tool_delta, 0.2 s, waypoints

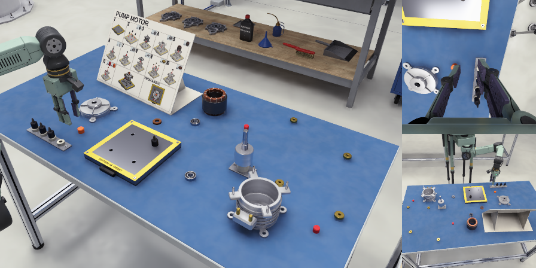R -416 680 993, 1 100 1, -54 1 -84, 34. Base. Camera 796, 0 61 79, 100 0 0

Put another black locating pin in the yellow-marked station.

R451523508500500503500 B500500500
